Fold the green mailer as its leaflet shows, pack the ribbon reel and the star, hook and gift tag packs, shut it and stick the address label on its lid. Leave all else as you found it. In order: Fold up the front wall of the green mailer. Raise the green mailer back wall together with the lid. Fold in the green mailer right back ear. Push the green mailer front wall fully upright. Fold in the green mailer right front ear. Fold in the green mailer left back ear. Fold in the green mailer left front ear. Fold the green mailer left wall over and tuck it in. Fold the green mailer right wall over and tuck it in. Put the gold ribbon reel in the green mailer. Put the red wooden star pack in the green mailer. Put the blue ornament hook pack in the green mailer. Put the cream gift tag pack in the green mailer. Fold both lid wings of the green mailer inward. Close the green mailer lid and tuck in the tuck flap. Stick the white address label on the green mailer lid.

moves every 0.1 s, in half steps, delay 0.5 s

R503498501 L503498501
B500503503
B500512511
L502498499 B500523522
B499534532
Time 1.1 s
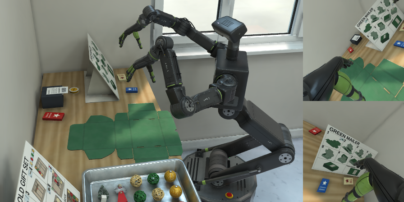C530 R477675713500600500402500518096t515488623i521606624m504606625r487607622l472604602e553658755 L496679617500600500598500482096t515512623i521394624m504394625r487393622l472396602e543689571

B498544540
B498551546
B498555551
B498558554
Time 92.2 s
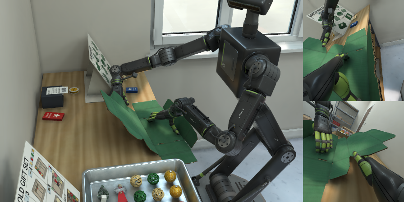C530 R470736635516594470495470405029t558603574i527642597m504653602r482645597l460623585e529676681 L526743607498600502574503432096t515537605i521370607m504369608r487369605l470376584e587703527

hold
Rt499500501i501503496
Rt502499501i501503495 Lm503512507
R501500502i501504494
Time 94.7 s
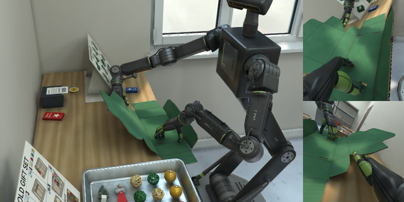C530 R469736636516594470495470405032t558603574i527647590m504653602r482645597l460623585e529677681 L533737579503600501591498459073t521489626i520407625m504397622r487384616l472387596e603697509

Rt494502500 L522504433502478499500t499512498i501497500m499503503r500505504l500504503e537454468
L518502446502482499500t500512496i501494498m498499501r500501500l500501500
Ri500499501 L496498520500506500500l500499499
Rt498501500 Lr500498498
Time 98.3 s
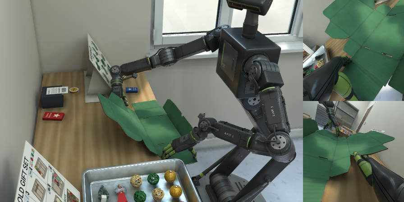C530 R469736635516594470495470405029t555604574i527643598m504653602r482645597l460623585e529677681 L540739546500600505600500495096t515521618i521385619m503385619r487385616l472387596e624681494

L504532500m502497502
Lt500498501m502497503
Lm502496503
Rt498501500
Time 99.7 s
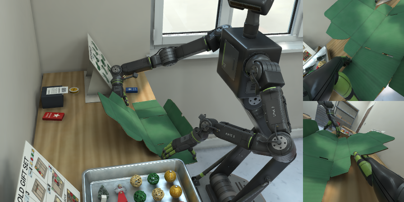C530 R470736635516594470495470405030t555604574i528644596m504653602r482645597l460623585e529677681 L540739546497600504600504496096t515522617i521385619m504387621r487385616l472387596e625682495

R514470502500492500500i500503497 Lm500505502
R517472503499494498500i500502498 Lm500506503
R518474504499494498500 Lt503495502m499506503
R519476506500494500500 L509532500t504494502i499499500m499507503
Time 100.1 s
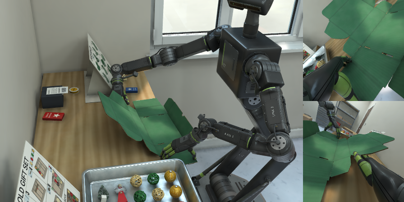C530 R471734635516594470497470405028t556604574i527641599m504653602r482645597l460623585e530678684 L540740546499600504600501495096t514522617i521385619m506378619r487385616l472387596e624682495

R521474507499494503500 Lt505494502m499508503
R524476508499494503500 Lm499509503
R526480507499494503500i501500500 Lt505493502m499510503
R524484508499494503500 Li500499500m499511503
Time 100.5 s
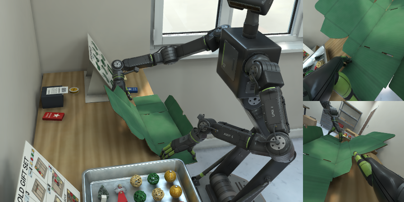C530 R474728636517594471501471404029t556604574i527643597m504653602r482645597l460623585e532678690 L540740546500600505600501495096t514523617i521386619m506380619r487385616l472387596e624682495

R522486509499494503500i502500500 Lm499512504
R522490509498494505500 Li501500500m499513504
R521494507496494509500i503500500 Lt505493502m499514504
R520498508497494513500e518500531 Lm499515505
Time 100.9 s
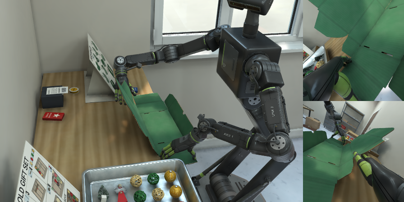C530 R479722637518594472506471405030t556604574i526644596m504653602r482645597l460623585e535679697 L540740547500600504600501494096t514522617i521386619m505380619r487385616l472387596e624682495

R518496509496492515500 Lt504492503m499516505
R518496509497492517500i504500500 Lm499517505
R517498507497492517500 Lm499518505
R517496507497492517500 Lm499519505
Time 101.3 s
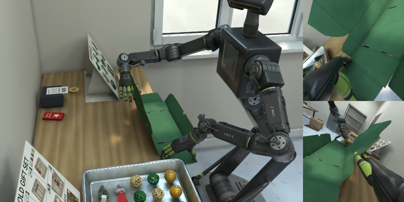C530 R484719639516595473511471405030t556604574i525644596m504653602r482645597l460623585e538680703 L540740547500600505600501494096t515522617i520385619m504380619r487384616l472387596e624682495

R516496505496492515500 Lt505491503m499519505
R516496505496492515500 Lm499520505
R515496504497494517500i504501499 Lt505490503m499521505
R513498504496494515500 Lm499522505
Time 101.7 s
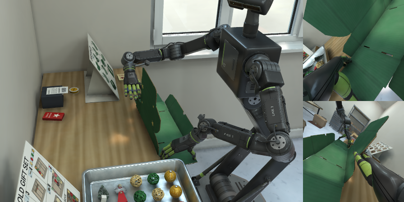C530 R488719641507596471518471406029t556604574i525643597m504653602r482645597l460623585e543681710 L540740547499600504600501494096t515522617i521385619m504380619r487384616l472387596e624682495

R510498502496494511500 Lm499523505
R504498500i503501498 Lt505490503i501500500m499524505
Lt505490503m499524505
Li501499500m499525505
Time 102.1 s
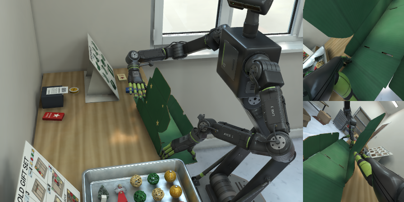C530 R491718643497595470526472408029t556604574i526643597m504653602r482645597l460623585e547681715 L540740547499600504600501494096t514522617i521386619m504380619r487384616l472387596e624682495

hold
Ri503501499 Lt504490503m499526504
Ri503501500 Li501499499
Lm499526504
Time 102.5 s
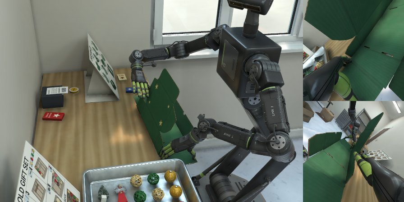C530 R493718644490594468531472409029t556604574i527643597m504653602r482645597l460623585e550682718 L540740547499600504600501494096t515522617i521386619m504381619r487384616l472387596e624682495

Ri502500500
Lm499526505
R504500498500498504500 Li499500500
R506502499499498507500i502502498 Lt504490504m500527505
R512502501499498507500i502501498
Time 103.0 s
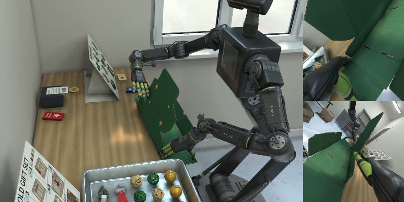C530 R492718644490594468531472409030t556604574i528644596m504653602r482645597l460623585e550682718 L539740547499600504600501494096t516521617i522385619m504383619r487384616l472387596e623682495

R514502502500496509500i502502498 Lt505490504
R514504502498496510500i502501499
R513504500496496511500i502501499 L516534496t505488504m499526504
R513504500497496513500i502500500 L516536496
R513504500499496512500i502498501
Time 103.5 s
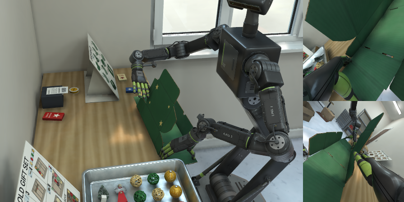C530 R493719644488594467532473409030t556604574i527644597m504653602r482645597l460623585e551682719 L539740547499600504600501494096t516521617i521385618m504383619r487384616l472387596e623682495

R513506500498496510500i503501498 Lt505487504
R511506499499496512500i503498501
R512508501499496512500t499501500i504503495
R512506501499494512500i504503494 Lt505487504m499527504
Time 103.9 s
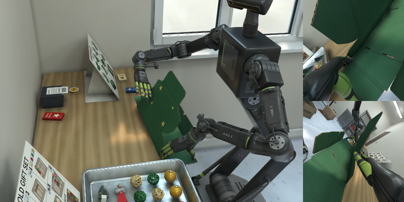C530 R495720645482592466535473410030t556604574i526644597m504653602r482645597l460623585e554683721 L539740547499600504600501494096t516523617i521385619m504385620r487384616l472387596e623682495

R511506499500494513500t498501500i504505492
R511506499500494513500t497501500i504504492 Lt505486504
R512508501500494513500t499501500
R512508501500492513500i504502494 Lm499527505
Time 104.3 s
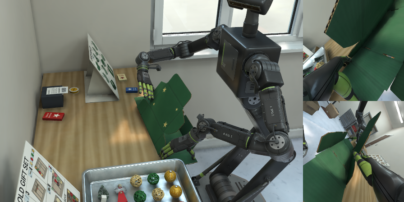C530 R497721646475590464539475412029t556603574i526641600m504653602r482645597l460623585e557683724 L539740547499600504600501493096t516522617i521385619m504384620r487384616l472387596e623682495

R509508500500492513500t498501500i504502495
R509508500500494513500i504501497
R509508500498494514500
R511508499497494513500i504501500
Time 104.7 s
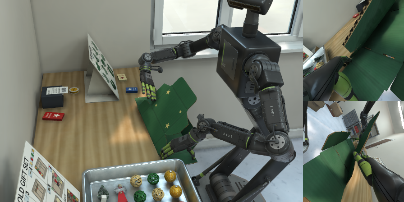C530 R499722646468587461545478413030t557604574i526643598m504653602r482645597l460623585e561684726 L539740547499600504600501493096t516522617i521385618m504384620r487384616l472387596e623682495

R511508499499494512500
R509508500501494511500i505501501 Lm498526504
R508510498498496510500 Lt505487504
R510512497498496510500i505500500
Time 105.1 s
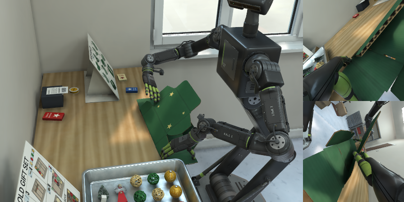C530 R501724647462583459550482416030t557604574i526644592m504653602r482645597l460623585e564684728 L539740547499600504600501493096t515521617i521385619m505385620r487384616l472387596e623682495

R510512497501496511500t499500499i505500500
R509510496501496511500i505500501e511496508 Lm497525504
R507510496501496511500t497501499
R507510496500496509500 Lt506487505m496525504
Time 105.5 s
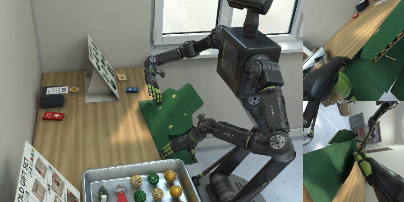C530 R502726647457579457554485418030t556604574i526644594m504653602r482645597l460623585e567685729 L539740547499600504600501493096t514521617i521385619m505385620r487384616l472387596e623682495

R504508496t497501500i507499502
Rt497501500 Lm496524504
R498498496500500500500
Ri508497503 Lt507486505
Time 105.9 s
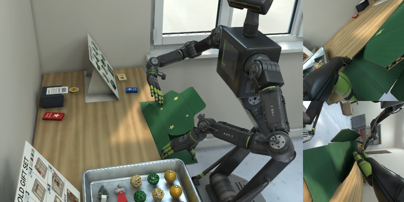C530 R504728648452574454558487419030t556603574i526644595m504653602r482645597l460623585e570685730 L539740547499600504600501493096t513521617i521385619m506386620r487384616l472387596e623682495

R501502497t497501500i508496503 Lm496522504
hold
Rt499501500i508499500 Lm496521504
hold
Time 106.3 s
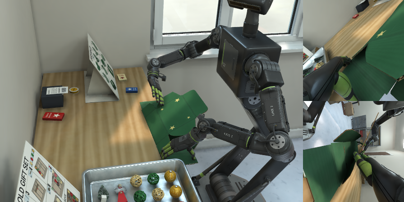C530 R504728648450572452559488420030t555604574i525645596m504653602r482645597l460623585e571685731 L539740547498600504600502493096t513522617i521385619m505387621r487384616l472387596e623682495

Rt498501500
Rt498501500 Lm495520504
Lt507485505
Ri507498501 Lm495519504
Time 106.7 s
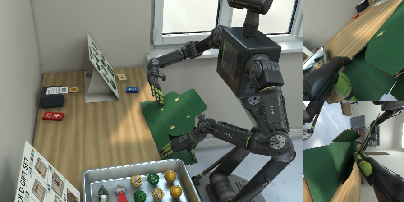C530 R504728648450572451559486420029t554604574i526643597m504653602r482645597l460623585e571686731 L539740547498600505600502493096t513522617i521385619m505387621r487384616l472387596e623682495

Ri507498502
Rt498501500
Lm496519504
Rt499500500 Lm496518504
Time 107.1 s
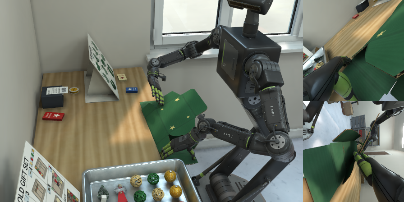C530 R504728648450572451559486420030t555604574i527644596m504653602r482645597l460623585e571685731 L539740547499600505600502492096t513522617i521385619m504387621r487384616l472387596e624682495

Rt497501500
Rt498501500
Rt497501500i506498502 Lm496517504
hold
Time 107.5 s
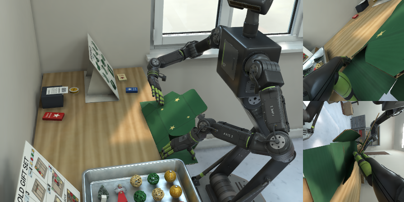C530 R504728648450572451559487420030t556604574i527644596m504653602r482645597l460623585e571685731 L539740547499600505600502492096t513522617i521385619m504386621r487384616l472387596e623682495

hold
hold
Lm496516504
hold
hold
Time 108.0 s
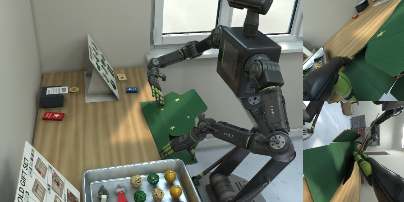C530 R504728648450572451559487420030t557604574i527644597m504653602r482645597l460623585e571685731 L539740547499600504600502492096t513522617i521385619m504386621r487384616l472387596e623682495

hold
Rt498501500i505498502 Lm495515504
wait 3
Lm496514504
Rt498501499
hold
Rt497501499i505498501 Lm495514503
